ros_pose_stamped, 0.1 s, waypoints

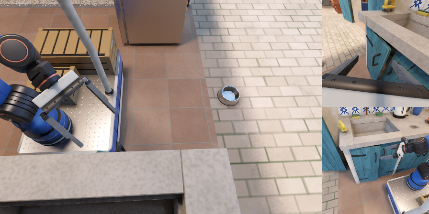R 457 340 790, 53 64 -57, 76 -65 -2, 128. Camera 665 512 1307, -46 5 -89, 4 100 3
pose: {position: {x: 0.4571, y: 0.3404, z: 0.7902}, orientation: {x: -0.804, y: -0.369, z: -0.420, w: 0.202}}
gripper: {position: 0.1280}

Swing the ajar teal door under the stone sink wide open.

pose: {position: {x: 0.4590, y: 0.3360, z: 0.7913}, orientation: {x: -0.806, y: -0.367, z: -0.422, w: 0.195}}
